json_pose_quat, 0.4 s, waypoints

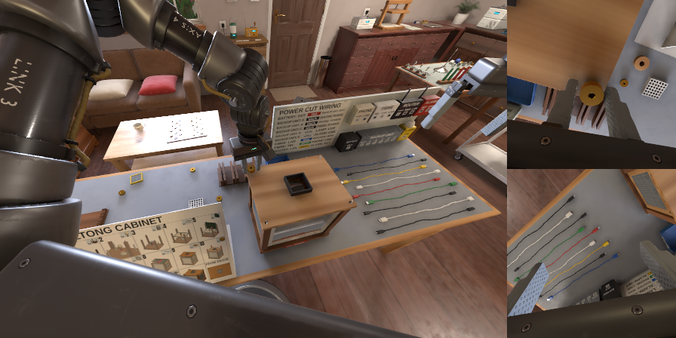R 520 -361 1232, 0 0 -100, 0 100 0, 110. L 471 95 1036, 0 0 -100, -52 86 0, 34. Base. Head 12 50. Camera 125 15 1454, 63 13 -77, 21 -98 0
{"right": {"position": [0.520, -0.361, 1.232], "rotation": [0.000, 0.000, -1.000, 0.000], "gripper": 0.110}, "left": {"position": [0.471, 0.095, 1.036], "rotation": [0.002, -0.268, 0.963, -0.001], "gripper": 0.034}, "base": [0.000, 0.000, 0.000], "head": [0.207, 0.874]}

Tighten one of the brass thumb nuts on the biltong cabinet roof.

{"right": {"position": [0.520, -0.360, 1.232]}, "left": {"position": [0.473, 0.096, 1.037], "rotation": [0.002, -0.651, 0.759, 0.001], "gripper": 0.041}}
